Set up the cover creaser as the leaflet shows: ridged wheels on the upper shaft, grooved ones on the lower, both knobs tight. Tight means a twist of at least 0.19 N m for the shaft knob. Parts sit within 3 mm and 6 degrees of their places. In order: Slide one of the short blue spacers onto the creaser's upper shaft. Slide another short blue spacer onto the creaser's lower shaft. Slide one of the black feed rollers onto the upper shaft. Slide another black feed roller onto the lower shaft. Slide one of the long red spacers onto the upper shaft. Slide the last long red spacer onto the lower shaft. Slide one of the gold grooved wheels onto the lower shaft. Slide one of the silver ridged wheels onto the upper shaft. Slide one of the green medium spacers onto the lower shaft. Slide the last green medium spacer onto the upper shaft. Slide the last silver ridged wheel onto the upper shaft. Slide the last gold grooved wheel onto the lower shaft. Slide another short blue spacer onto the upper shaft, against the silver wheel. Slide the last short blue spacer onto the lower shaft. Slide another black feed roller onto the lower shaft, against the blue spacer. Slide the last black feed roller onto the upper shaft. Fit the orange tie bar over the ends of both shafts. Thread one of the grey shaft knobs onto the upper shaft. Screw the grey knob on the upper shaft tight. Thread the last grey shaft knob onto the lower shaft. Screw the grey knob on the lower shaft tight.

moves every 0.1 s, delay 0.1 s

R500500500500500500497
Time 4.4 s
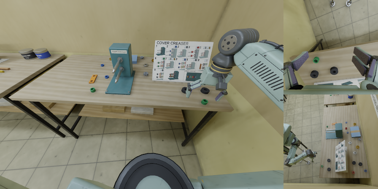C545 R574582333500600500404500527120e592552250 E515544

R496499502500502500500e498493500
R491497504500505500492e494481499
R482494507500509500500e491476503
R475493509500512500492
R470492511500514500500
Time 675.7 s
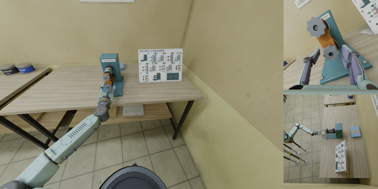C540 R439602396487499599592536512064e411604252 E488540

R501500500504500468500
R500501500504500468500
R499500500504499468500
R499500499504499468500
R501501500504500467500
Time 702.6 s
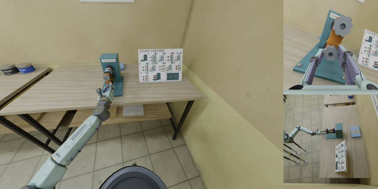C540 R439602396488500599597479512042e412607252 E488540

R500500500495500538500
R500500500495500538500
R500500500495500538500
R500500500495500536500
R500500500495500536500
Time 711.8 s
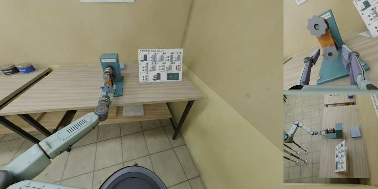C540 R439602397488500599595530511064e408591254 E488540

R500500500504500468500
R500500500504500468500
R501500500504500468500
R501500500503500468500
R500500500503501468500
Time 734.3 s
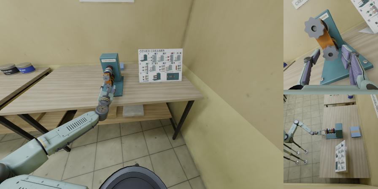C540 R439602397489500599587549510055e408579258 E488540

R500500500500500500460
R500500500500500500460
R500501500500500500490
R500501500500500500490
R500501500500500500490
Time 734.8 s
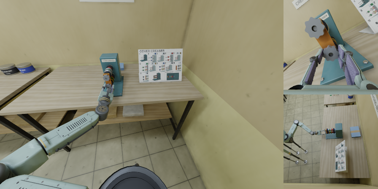C540 R439602397489500599587549510042e408579258 E488540

hold
hold
R500500500
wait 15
R500500500500500502500
R500500500499500506500
R500500500499500510500
R500500500499500511500
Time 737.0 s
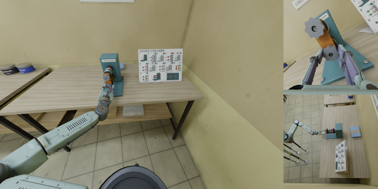C540 R439602397489500599584553510042e408577258 E488540

R500500500499500509500
R500500500500500498500
hold
hold
hold
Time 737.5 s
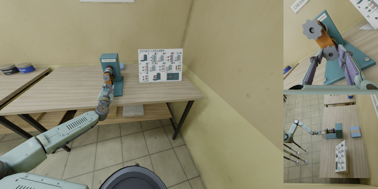C540 R439602397489500599582557509042e408576258 E488540

hold
R500500500500500498523
hold
hold
R500500500500500499500
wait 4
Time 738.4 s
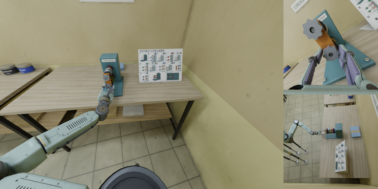C540 R439602397489500599583556509059e408576258 E488540

hold
hold
hold
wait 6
R501500492500500500465
R502500482500500500476
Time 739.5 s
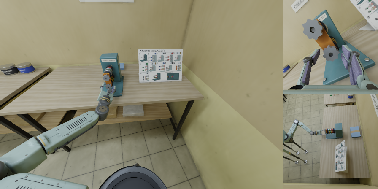C540 R439602395489500599583555509063e408576257 E488540

R503499470
R504498462500500500510
R504496458
R504494459500500500525
R503494469
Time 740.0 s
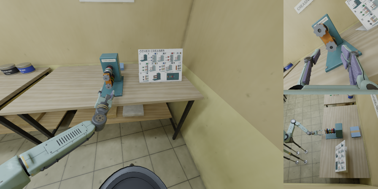C540 R441600377489500599583555509071e408574240 E488540

R502496480
R501498491
hold
hold
hold
hold
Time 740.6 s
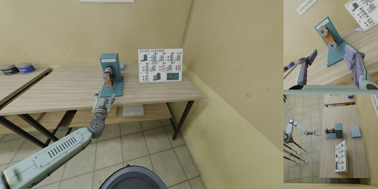C540 R442599372489500599583556509080e409573234 E488540

hold
R499501501
hold
hold
hold
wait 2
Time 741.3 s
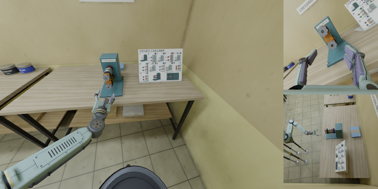C540 R441599372489500599583556509080e409573235 E488540

hold
hold
hold
hold
hold
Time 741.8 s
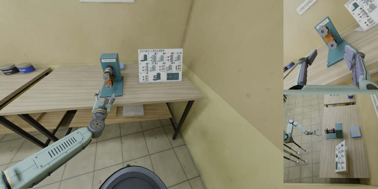C540 R441599372489500599583556509080e409573235 E488540

done
